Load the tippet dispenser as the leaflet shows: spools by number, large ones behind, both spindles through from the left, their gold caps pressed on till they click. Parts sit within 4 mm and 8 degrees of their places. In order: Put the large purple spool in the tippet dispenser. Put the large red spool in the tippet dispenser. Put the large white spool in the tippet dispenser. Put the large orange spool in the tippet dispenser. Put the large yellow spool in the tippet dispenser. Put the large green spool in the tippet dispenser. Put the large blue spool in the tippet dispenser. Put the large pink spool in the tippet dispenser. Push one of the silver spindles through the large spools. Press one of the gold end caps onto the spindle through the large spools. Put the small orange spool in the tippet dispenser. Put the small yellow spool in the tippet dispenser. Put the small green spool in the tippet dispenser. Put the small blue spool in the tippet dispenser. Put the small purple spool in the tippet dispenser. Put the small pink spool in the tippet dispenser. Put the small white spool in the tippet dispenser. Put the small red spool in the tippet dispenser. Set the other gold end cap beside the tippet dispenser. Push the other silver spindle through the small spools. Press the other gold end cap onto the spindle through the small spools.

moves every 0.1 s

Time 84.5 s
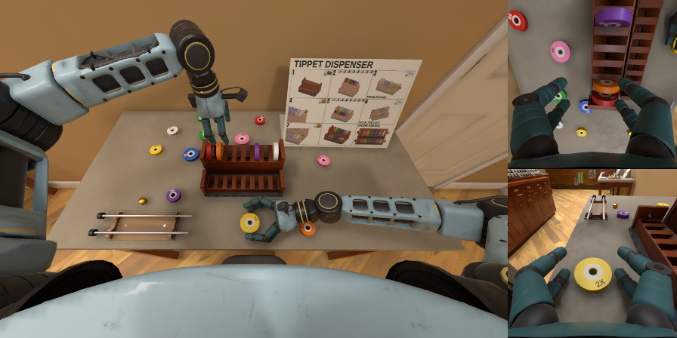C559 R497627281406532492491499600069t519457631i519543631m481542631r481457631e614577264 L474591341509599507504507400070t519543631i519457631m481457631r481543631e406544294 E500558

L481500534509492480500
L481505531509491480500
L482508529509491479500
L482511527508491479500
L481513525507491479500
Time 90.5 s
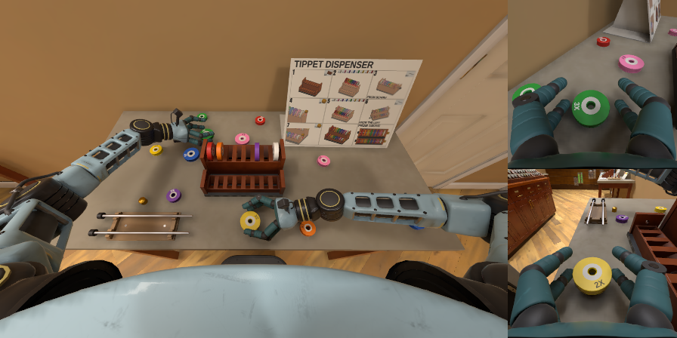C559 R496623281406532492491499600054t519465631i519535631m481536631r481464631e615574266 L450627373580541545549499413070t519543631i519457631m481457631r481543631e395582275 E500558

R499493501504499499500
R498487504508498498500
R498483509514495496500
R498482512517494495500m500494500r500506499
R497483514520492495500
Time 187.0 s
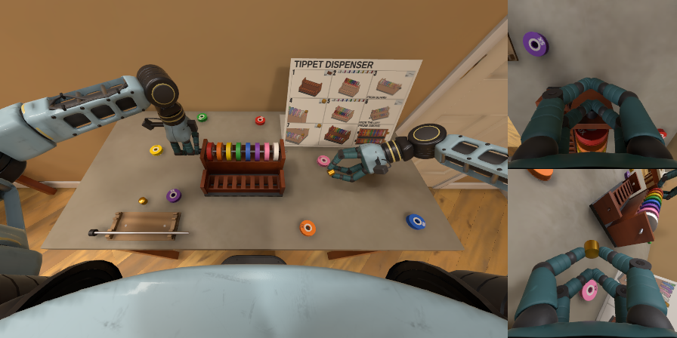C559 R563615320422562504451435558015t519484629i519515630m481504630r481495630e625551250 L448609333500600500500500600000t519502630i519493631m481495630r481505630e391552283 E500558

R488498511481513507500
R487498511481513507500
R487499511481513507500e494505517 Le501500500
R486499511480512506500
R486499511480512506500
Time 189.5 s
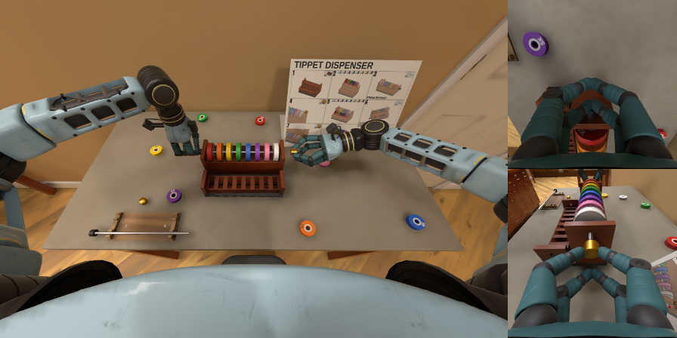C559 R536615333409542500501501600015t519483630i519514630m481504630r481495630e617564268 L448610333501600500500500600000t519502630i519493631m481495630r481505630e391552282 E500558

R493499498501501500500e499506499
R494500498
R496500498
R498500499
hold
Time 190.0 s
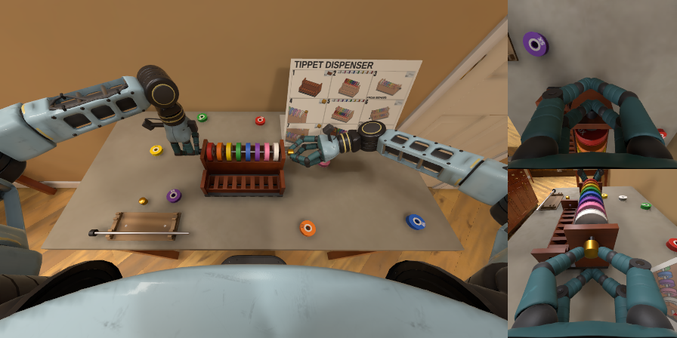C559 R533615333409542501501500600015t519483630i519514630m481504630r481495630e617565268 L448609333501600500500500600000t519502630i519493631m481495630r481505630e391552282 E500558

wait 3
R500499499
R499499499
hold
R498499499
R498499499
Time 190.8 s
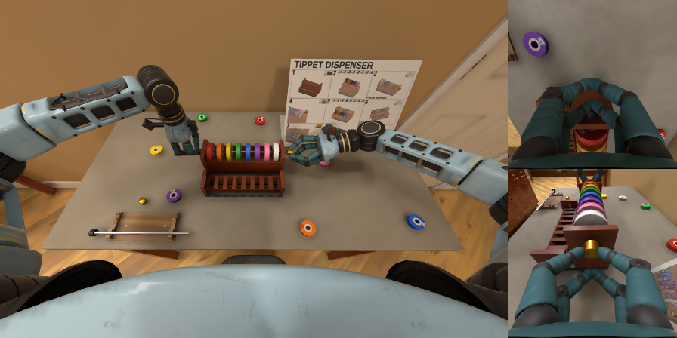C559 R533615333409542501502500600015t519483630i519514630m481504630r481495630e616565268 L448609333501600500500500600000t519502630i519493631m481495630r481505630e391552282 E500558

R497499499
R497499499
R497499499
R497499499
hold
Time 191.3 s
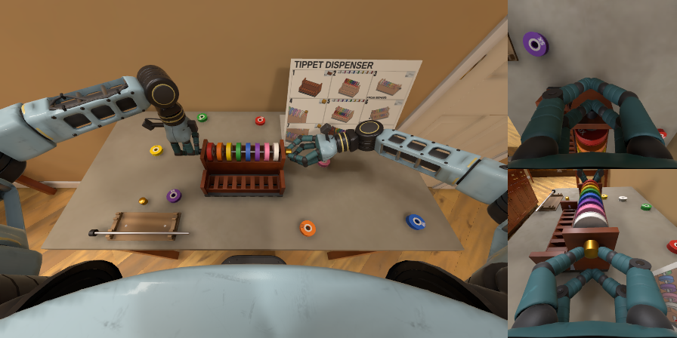C559 R531614333409542501501500600015t519483630i519514630m481504630r481495630e616565269 L448609333501600500500500600000t519502630i519493631m481495630r481505630e391552282 E500558

R497499499
R497499499
R497500499
R497500499
hold
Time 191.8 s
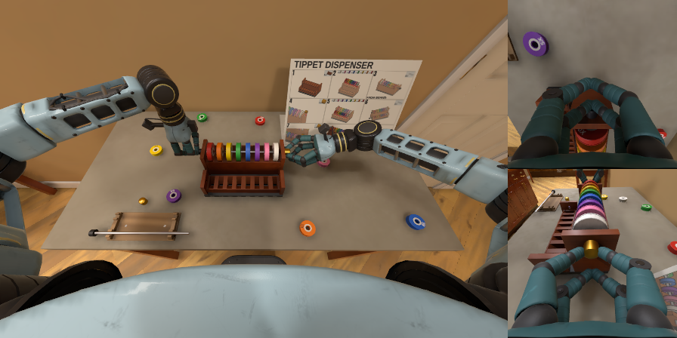C559 R530614333409542501502500600015t518483630i519514630m481504630r481495630e616565269 L448609333500600500500500600000t519502630i519493631m481495630r481505630e391552282 E500558

hold
hold
hold
hold
hold
R500499499
hold
R501499500
hold
R502500500
hold
R502500499
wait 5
Lt500481488i500535474m500534474r500466474
Lt500497499i500517492m500515492r500485492
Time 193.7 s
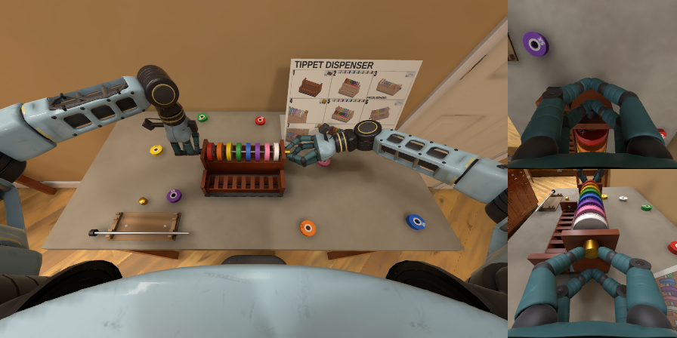C559 R530614333409542501501500600015t519483630i519514630m481504630r481495630e616566269 L448609333501600500500500600000t519503630i519494631m481495630r481505630e391552282 E500558

Lt500525506i500480506m500478506r500522506
Lt500554504i500450504m500452505r500548505
Lt500549502i500443501m500443501r500557501
Lt500537495
Lt500518495i500477494m500475494r500525494
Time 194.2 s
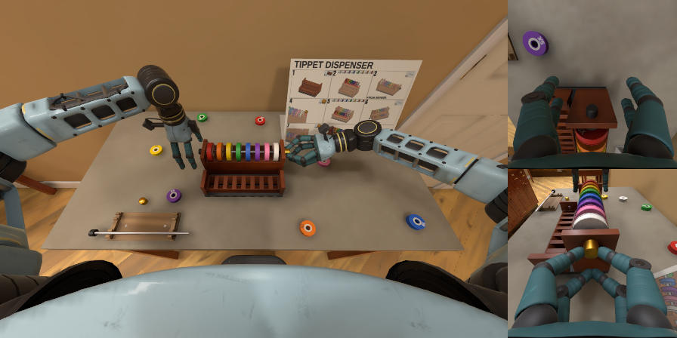C559 R530614333409542501501500600015t519483630i519514630m481504630r481495630e616566269 L448609333501600500500500600102t519559633i519441634m481442634r481558634e391552282 E500558

Lm500489496
hold
L498498499r500502499
L493495498
L487492498501498500500
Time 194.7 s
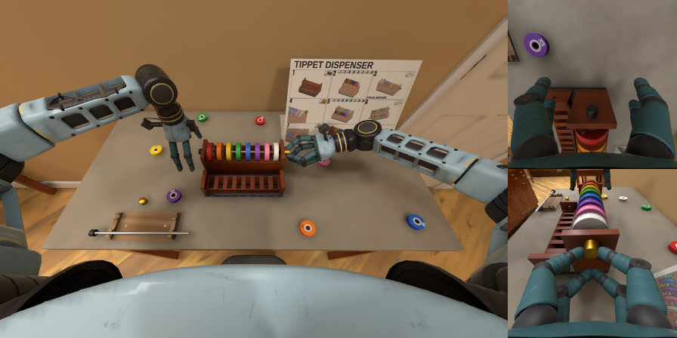C559 R530614333409542501501500600015t519483630i519514630m481504630r481495630e616566269 L447609333501600500500500600112t519566631i519434631m481434631r481566631e390551282 E500558

L482489498500494500500
L481489500500489500500
L482491502500483500500
L484494503500478501500t500498500i500504501m500504501r500496501
L486496503500476501500t500494502i500510503m500510503r500490503
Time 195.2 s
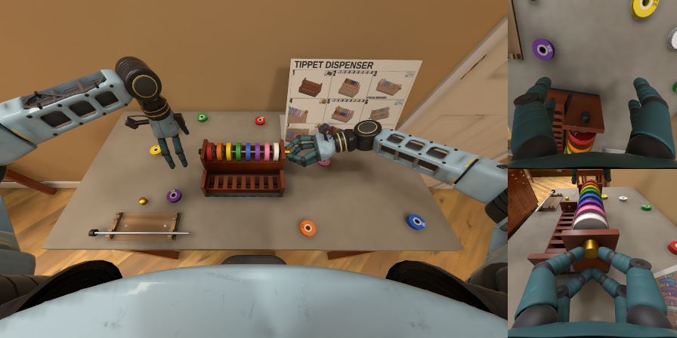C559 R530614333409542501501500600015t519483630i519514630m481504630r481495630e616566269 L440605334500600501480499598112t519564631i519436632m481436632r481564632e387550278 E500558

L488498503500475500500t500497501i500505502m500505502r500495502
L489500503500476499500t500491502i500514503m500514503r500486503
L490501503501476498500t500500499i500500499m500500499r500500499
L490500504502476497500t500491502i500514502m500514502r500486502
L490500504503476496500t500503499i500495498m500495498r500505498
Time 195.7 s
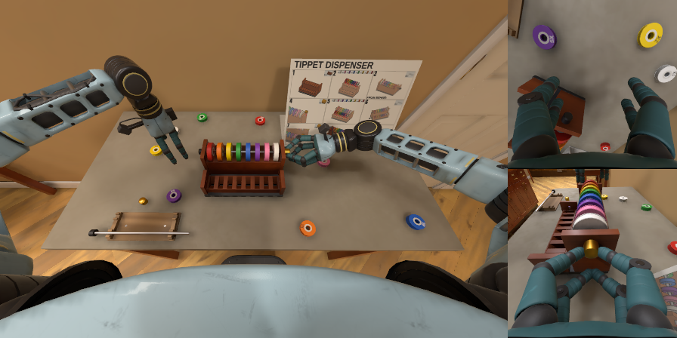C559 R530614333409542501501500600015t519483630i519514630m481504630r481495630e616566269 L435605336503600502447499585092t519556634i519448634m481448634r481552634e385551276 E500558

L490500503503476495500t500494501i500509501m500509501r500491501
L490500503502477494500t500502498i500494497m500494497r500506497
L491501503502477493500t500497500i500505500m500505500r500495500e493498490
L491501503502477493500t500488501i500519500m500519500r500481500
L492501503502477493500t500500499i500500499m500500499r500500499
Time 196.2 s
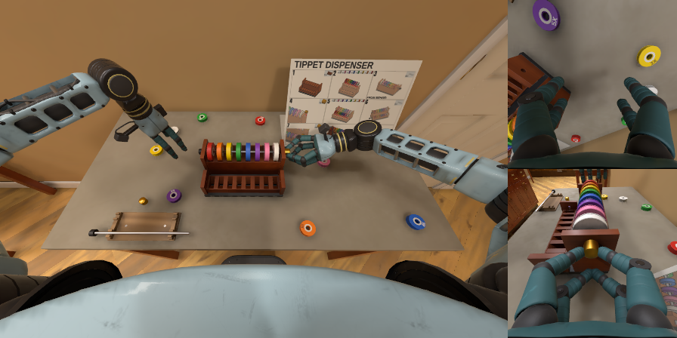C559 R530614333409542501501500600015t519483630i519514630m481504630r481495630e616566269 L431606338510599508422503562076t519549634i519457634m481457634r481543634e382551271 E500558

L491501502501476493500t500493500i500510500m500510500r500490500
L492501503501477492500t500506497i500488497m500488497r500512497
L491501503501477491500t500504499i500495498m500495498r500506498
L492501503501477491500t500504499i500491498m500491498r500509498
L492501503501477491500t500499500i500500499m500500499r500501499
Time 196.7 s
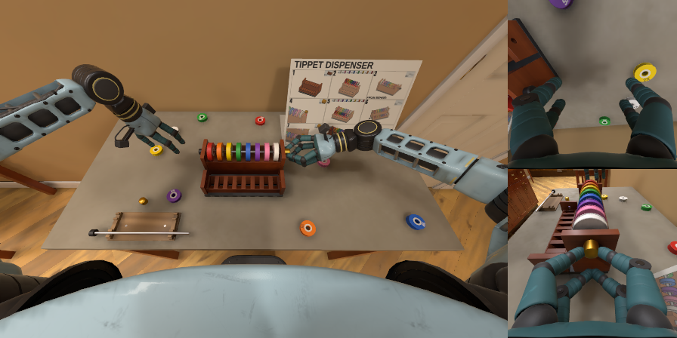C559 R530614333409542501501500600015t519483630i519514630m481504630r481495630e616566269 L427607340518597513406513533088t519554632i519449632m481449632r481551632e379552266 E500558

L493502503500478490500t500492500i500509500m500509500r500490500
L493502503500478490500t500497499i500501499m500501499r500498499
L493502503499478490500t500494500i500510500m500510500r500490500
L492502502499478489500t500500499i500498500m500498500r500502500
L492502502498478489500i500498500m500498500
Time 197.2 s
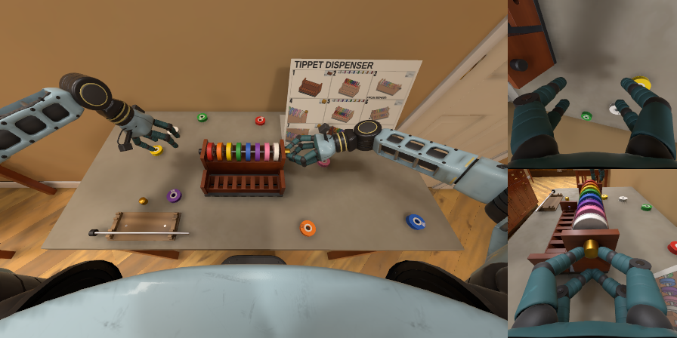C559 R530614333409542501501500600015t519483630i519514630m481504630r481495630e616566269 L424608341527594520404528501076t519547631i519455632m481455632r481545632e377553261 E500558

L492502502498479488500t500499500i500497500m500497500r500503500
L492502502498479488500t500499500
L492502503498479488500t500497501i500503500m500503500r500498500
L493502503497479488500t500492500i500512500m500512500r500489500
L494502503496479487500t500498500i500502500m500502500r500499500
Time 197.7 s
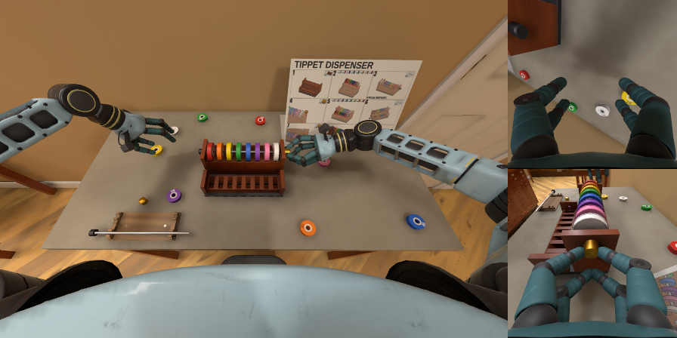C559 R530614333409542501501500600015t519483630i519514630m481504630r481495630e616566269 L421609343536590526414543471067t519542631i519459632m481459632r481542632e376553257 E500558

L494502503496480487500t500490499i500513499m500513499r500487499
L493502502496480486500t500499500i500499499m500499499r500500499
L493502502496481486500
L493503502495481486500t500502500i500497500m500497500r500503500
L494503502495481486500
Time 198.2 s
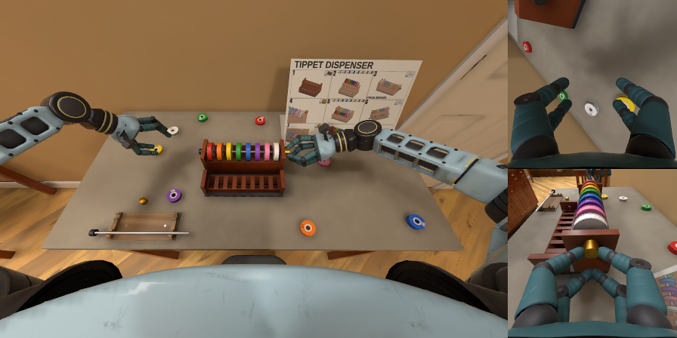C559 R530614333409542501501500600015t519483630i519514630m481504630r481495630e616566269 L418610345546583532436555446064t519540631i519460631m481460631r481540631e375553253 E500558

L493503503494481485500t500497500i500505500m500505500r500496500
L493503502494482485500t500493499i500511499m500511499r500489499
L493503503494482484500t500497500i500504500m500504500r500496500
L493503503493483484500i500499500m500499500r500501500
L493503503493483484500
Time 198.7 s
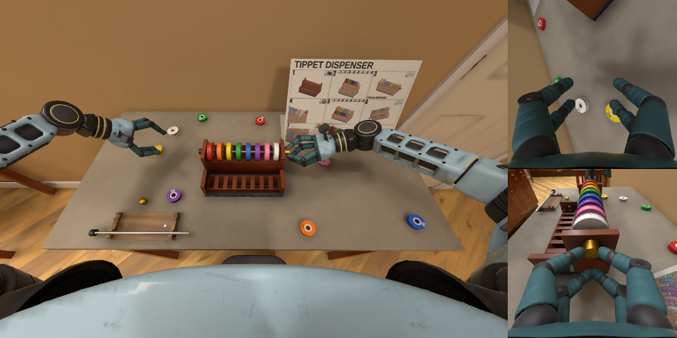C559 R530614333409542501501500600015t519483630i519514630m481504630r481495630e616566269 L415612346554575537466560428055t519536631i519465631m481465631r481536631e374554251 E500558

L492503502493483484500
L492504502492483484500r500501500
L492504502492484484500
L492504503492485483500
L493504503492485483500
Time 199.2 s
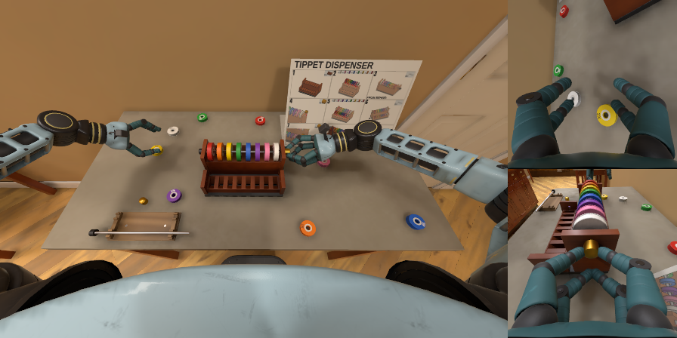C559 R531614333409542501501500600015t519483630i519514630m481504630r481495630e616566269 L412613348562566543499555417057t519537631i519464631m481464631r481537631e374555250 E500558

L492504503491486483500
L493505503491486482500
L493505503490487482500
L493506503490487482500
L492506503490487482500e502504508
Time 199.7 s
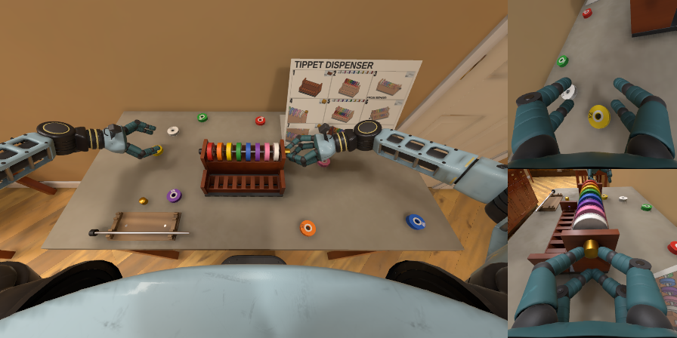C559 R531614333409542501501500600015t519483630i519514630m481504630r481495630e616566269 L408616350569555547528539412057t519537631i519464631m481464631r481537631e374557252 E500558

L492506503490488482500
L492506504490488482500
L492507504489489481500
L492509504489489481500
L491511504488490481500
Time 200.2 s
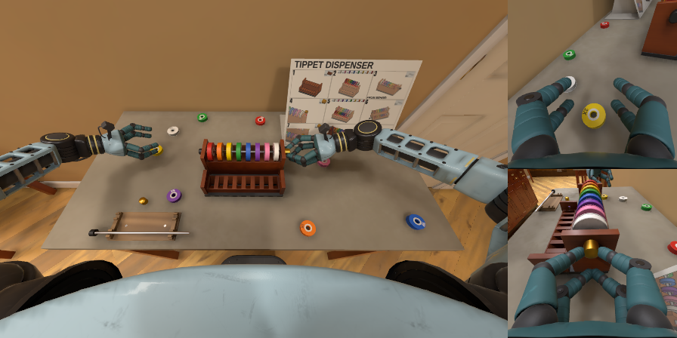C559 R531614333409542501501500600015t519483630i519514630m481504630r481495630e616566269 L405619352574543551550514415057t519537631i519464631m481464631r481537631e376561255 E500558

L493515502490492484500
L496520501493494489500
Rt500525488i500462474 L499522500496496494500e509525505
L501519499
L501513498
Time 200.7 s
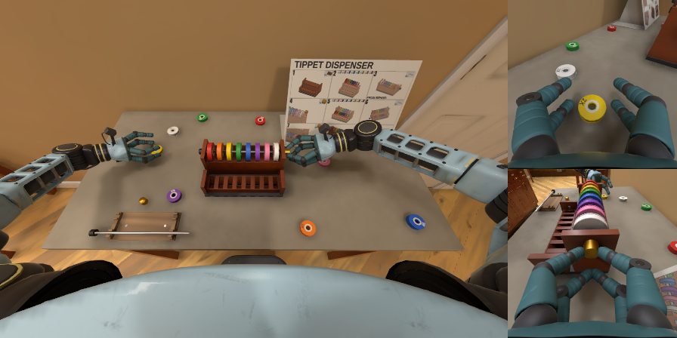C559 R531614333409542501501500600015t519483630i519514630m481504630r481495630e616566269 L403626352576538552557500418057t519537631i519464631m481464631r481537631e379571257 E500558

L501507498
L501502499
hold
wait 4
L502498499
hold
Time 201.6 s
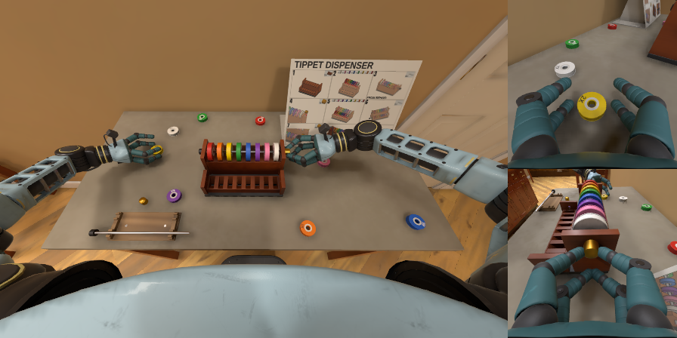C559 R531614333409542501501500600015t519483630i519514630m481504630r481495630e616566269 L403628352576538553557500418057t519537631i519464631m481464631r481537631e380572257 E500558

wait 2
Rt500519492i500470482m500470479r500529480
Rt500507498i500489496m500489495r500511495
Rt500499500i500501500m500501500r500499500
Rt500497500i500503500m500503500r500497500
Rt500495500i500505500m500505500r500495500
Rt500486500i500514500m500520500r500481500
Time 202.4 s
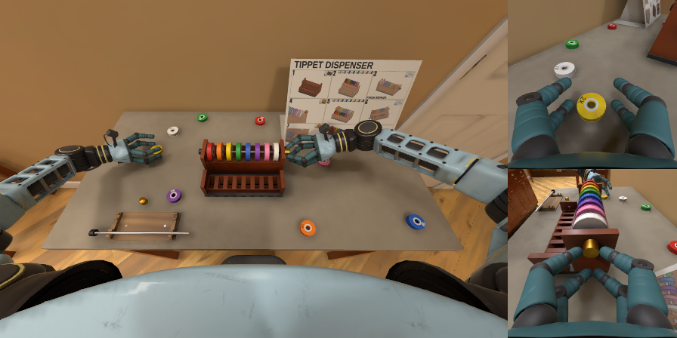C559 R531614333409542501502500600024t519478630i519519630m481509631r481490631e616566269 L403628352576538553557500418057t519537631i519464631m481464631r481537631e379572257 E500558

Ri500511500m500520500r500481500
R501499499t500495501i500507500r500485500
Rt500502501
hold
Rr500498500
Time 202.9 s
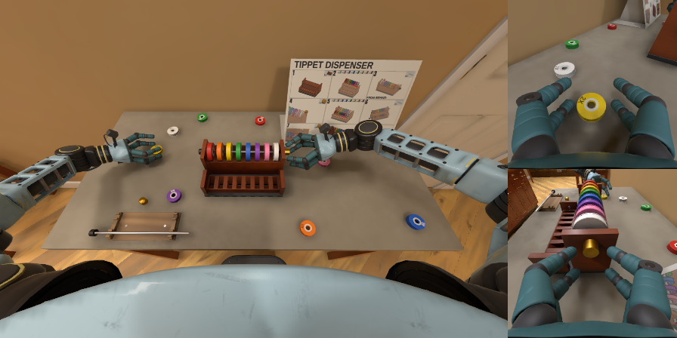C559 R531614333409542501502500600040t519472631i519528631m481528631r481472631e616565269 L403628352576538553557500418057t519537631i519464631m481464631r481537631e379572257 E500558

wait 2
R505499498
R511499497
R520498495
R525496491500499500500
R523496477499497501500
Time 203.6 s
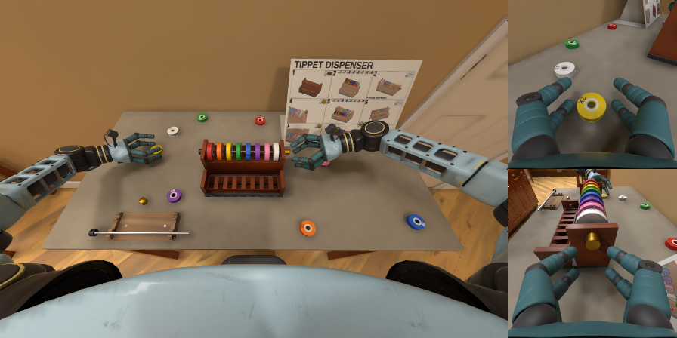C559 R536614332409542501502500600040t519472631i519528631m481528631r481472631e618565266 L403628352576538553557500418057t519537631i519464631m481464631r481537631e379572257 E500558

R517496461499495501500t500498500i500502501m500502500r500498500
R509497447499493502500
R504497441499492502500t500497500i500503500m500503500r500497500
R500499440498491503500
R498500440498490503500t500497500i500504500m500504500r500497500
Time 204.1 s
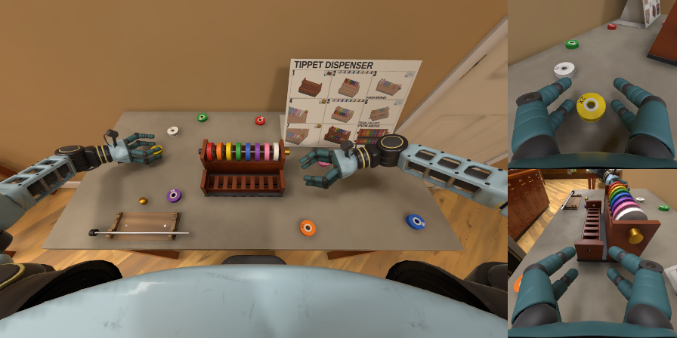C559 R540613313409540493493501600045t519469631i519530631m481530631r481470631e624560254 L403628352576538553557500418057t519537631i519464631m481464631r481537631e379572257 E500558

R497501440499491503500i500503500r500497500
R497503439500492502500t500496500i500504500m500504500r500496500
R498505438
R499508440501496501500t500496500i500504500m500504500r500496500
R501517448t500498500
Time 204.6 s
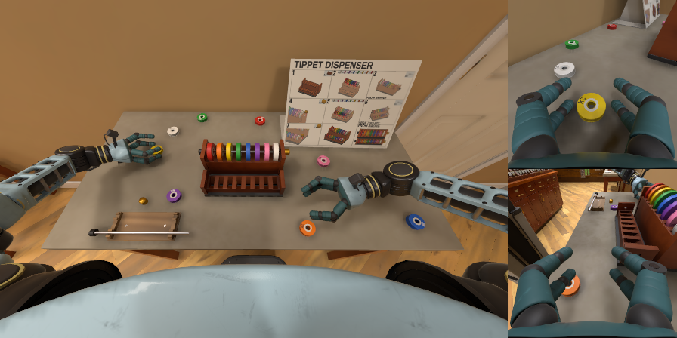C559 R539614288409538485485501599054t519465631i519535631m481535631r481465631e627554242 L403628352576538553557500418057t519537631i519464631m481464631r481537631e379572257 E500558

R502526459501498501500t500498500
R502531474
R501529487
R501524495
R500517498
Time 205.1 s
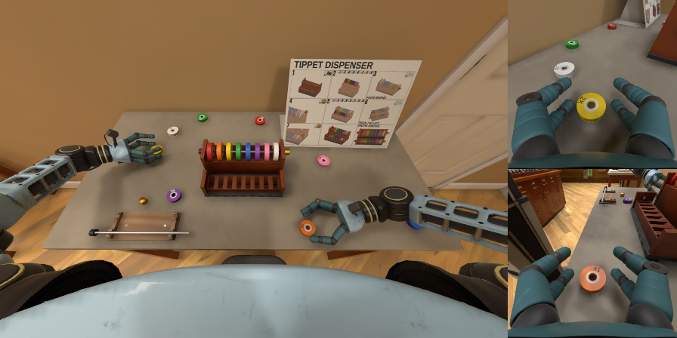C559 R540625277408537484483500599058t519463631i519537631m481537631r481464631e627555240 L403628352576538553557500418057t519537631i519464631m481464631r481537631e379572257 E500558

R500510498
hold
hold
R501500499
hold
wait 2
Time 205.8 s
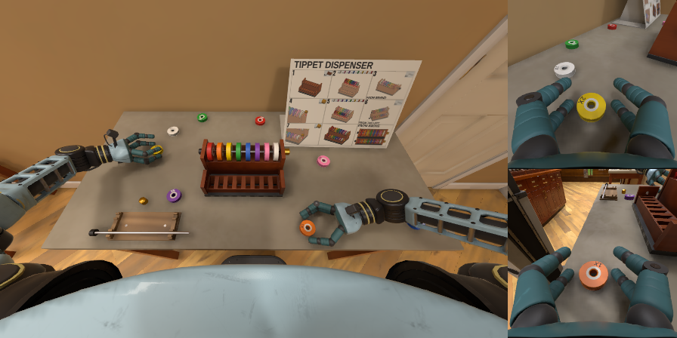C559 R540628277409537484483500599058t519463631i519537631m481537631r481463631e627557241 L403628352576538553557500418057t519537631i519464631m481464631r481537631e379572257 E500558

R501501500
R501502501t500504500i500496500m500497500r500503500
R501502501t500506499i500490499m500490499r500510499
R501502500t500503500i500497500m500497500r500503500
Rt500508499i500488499m500488499r500512499
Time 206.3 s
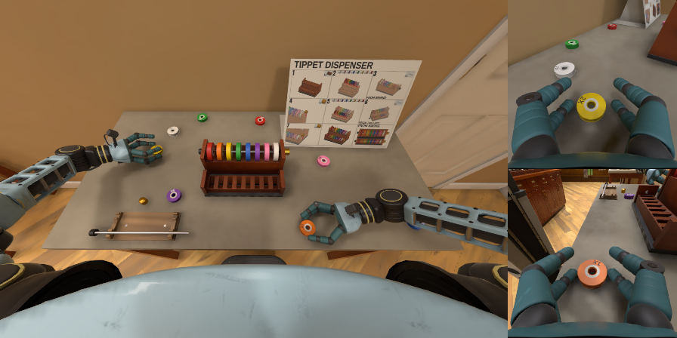C559 R540629278409537484483500599047t519467631i519531631m481531631r481469630e626557242 L403628352576538553557500418057t519537631i519464631m481464631r481537631e379572257 E500558

R501501499t500500501i500502501m500502501r500498501
hold
Rt500498500i500504500m500503500r500497500
Rm500501500r500499500
Rt500503499i500495499m500495499r500505499
Rt500510498i500484497m500484497r500516497
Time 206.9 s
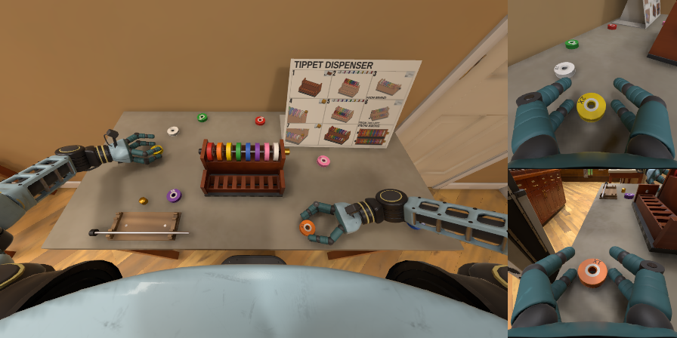C559 R540629278409537484483500599045t519469631i519531631m481531631r481469631e626557242 L403628352576538553557500418057t519537631i519464631m481464631r481537631e379572257 E500558

Rt500503499i500495499m500494499r500506499
Rt500510498i500485496m500483496r500517496
Rt500497501i500506501m500500501r500500501
Ri500507502
hold
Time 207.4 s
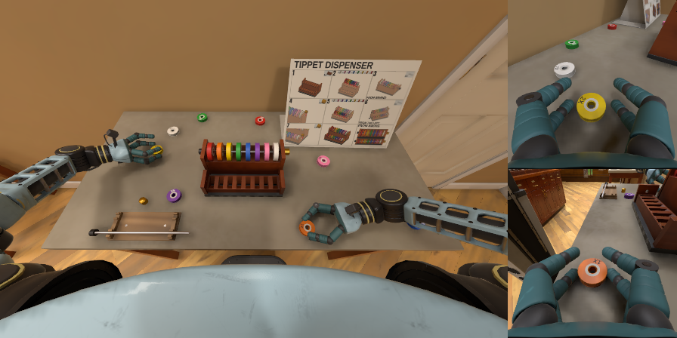C559 R540629278409537484483500599033t519474630i519523630m481529631r481471631e626557242 L403628352576538553557500418057t519537631i519464631m481464631r481537631e379572257 E500558

Rt500498501m500498500r500502500
hold
hold
R501492499m500497499
R501485499r500503499
R501479499
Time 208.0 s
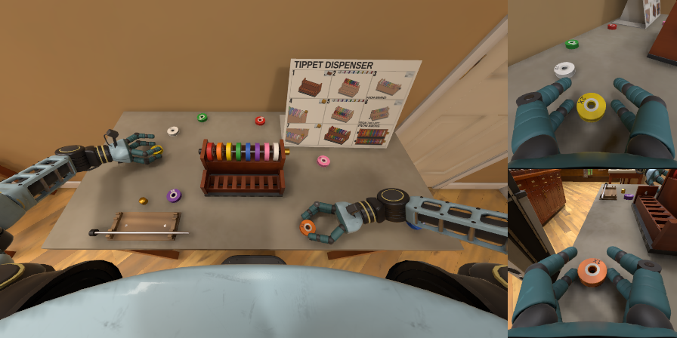C559 R540627278409537484483500599040t519472631i519528631m481529631r481471632e627556241 L403628352576538553557500418057t519537631i519464631m481464631r481537631e379572257 E500558

R500479499
R500485499r500503499
Rm500497499
Rr500504499
Rm500496499
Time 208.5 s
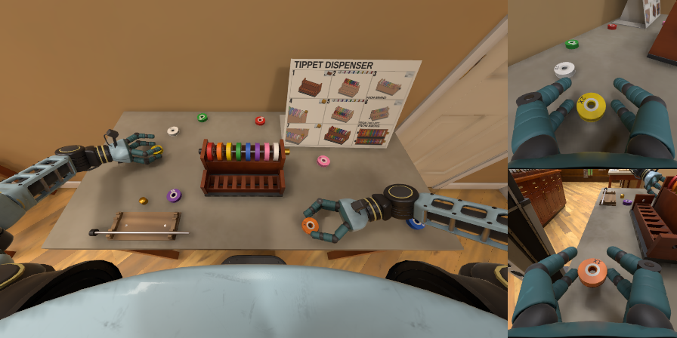C559 R540621278409537484483500599040t519472631i519528631m481529631r481471631e627553239 L403628352576538553557500418057t519537631i519464631m481464631r481537631e379572257 E500558

hold
Rm500496500
R498496501502499500500
R494490503506498501500
R488486507511496502500m500495500r500504500
R482485509516494503500
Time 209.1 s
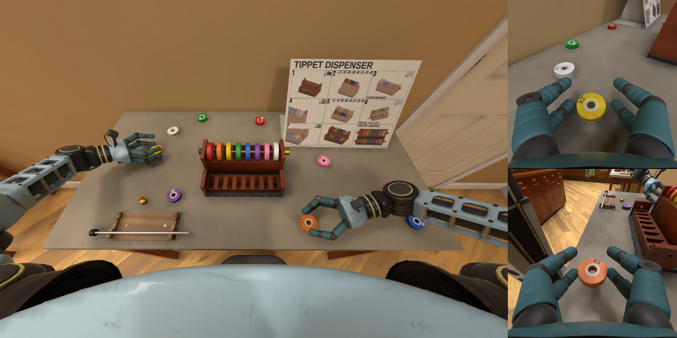C559 R538618279409537484480493598040t519472631i519528631m481529631r481471631e627553239 L403628352576538553557500418057t519537631i519464631m481464631r481537631e379572257 E500558

R479486511519492503500m500495499r500505500
R478487511521492504500
R479489511521492504500
R480490510521492504500
R482491509522491504500
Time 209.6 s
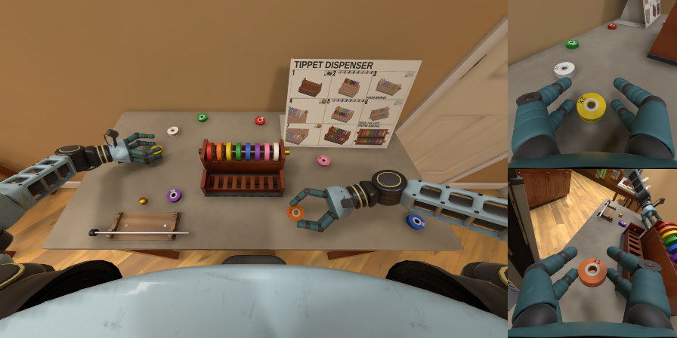C559 R529614284409537484470464588040t519472631i519528631m481528631r481471632e626557244 L403628352576538553557500418057t519537631i519464631m481464631r481537631e379572257 E500558

R483491509522491504500r500506499
R483492508522491504500
R483492508521492503500m500495499e497505514
R484492507521492502500r500506498
R485492506521492500500
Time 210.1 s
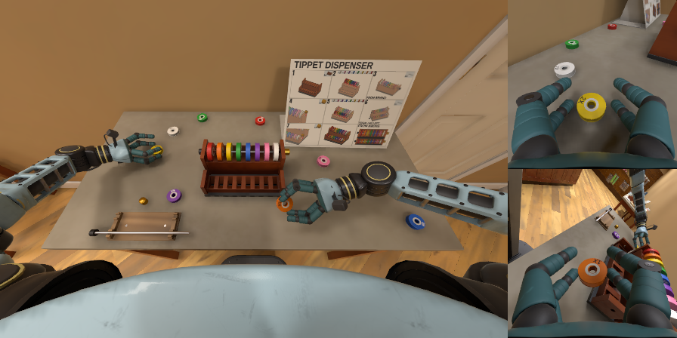C559 R522611288409538484462438568040t519472631i519528631m481529631r481472631e625560249 L403628352576538553557500418057t519537631i519464631m481464631r481537631e379572257 E500558

R485493505522492499500
R486493505522492498500
R486494507522492498500r500506499
R486493507521492497500
R486494507521492496500
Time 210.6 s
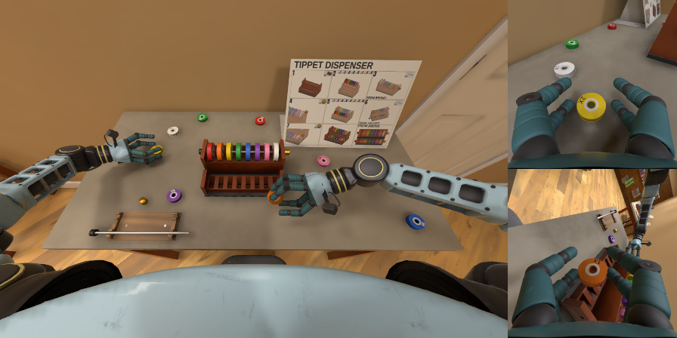C559 R516608291412546486453422541040t519472631i519528631m481529631r481472631e624561254 L403628352576538553557500418057t519537631i519464631m481464631r481537631e380572257 E500558

R486494506521492496500
R487494506521491495500m500494498
R487494505520490495500e494499518
R487494506520490494500
R487494506520490494500m500494499
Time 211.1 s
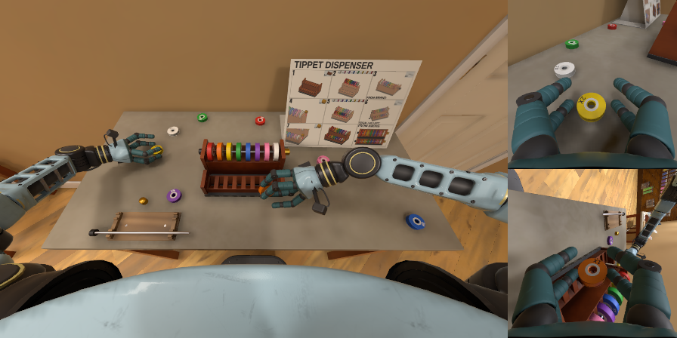C559 R510606294418556490443418509040t519472631i519528631m481528631r481472631e621562261 L403628352576538553557500418057t519537631i519464631m481464631r481537631e379572257 E500558

R487494506520490494500
R487494506519489494500
R487495505519489493500r500507499
R487495506519488493500
R487495505518488492500
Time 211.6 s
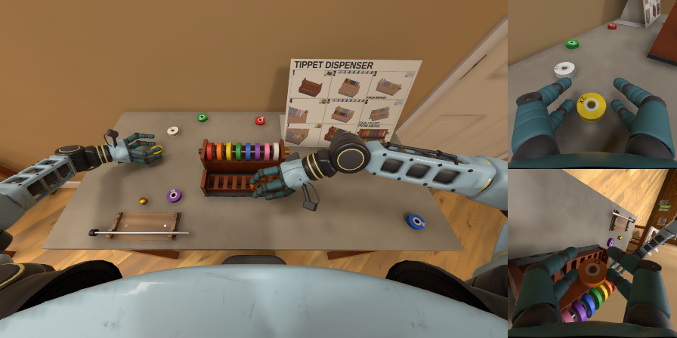C559 R505605297425566494437426477040t519472631i519528631m481528631r481472631e617561270 L403628352576538553557500418057t519537631i519464631m481464631r481537631e380572257 E500558

R486495506518488492500
R486495506517488492500
R487496506517487492500
R487496506517487491500m500493500e481491525
R487496506517486491500r500507500
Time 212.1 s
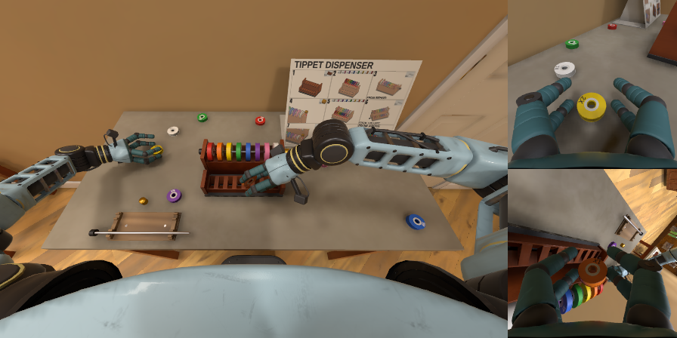C559 R499603300434575498436443449040t519472631i519528631m481529631r481472631e610560280 L403628352576538553557500418057t519537631i519464631m481464631r481537631e380572257 E500558

R487496506516486491500
R487496506515485491500m500493499
R487496506515485490500
R487496506514485490500r500507498
R486496506514485490500
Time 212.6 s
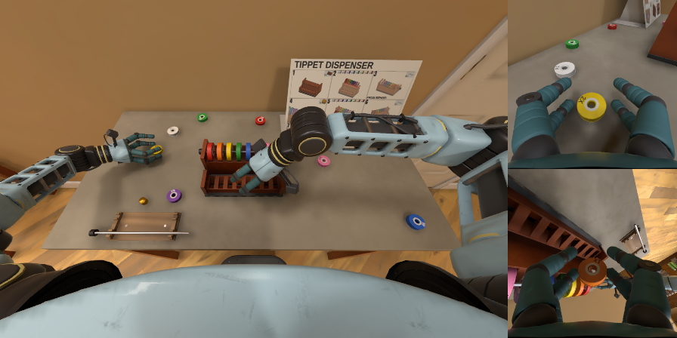C559 R493602303446584502443465425040t519472631i519528631m481528632r481472632e600556289 L403628352576538553557500418057t519537631i519464631m481464631r481537631e380572257 E500558

R486497506513485490500m500493498
R486498506513484489500
R485499507513484489500
R484499507512484489500
R483499507512484489500
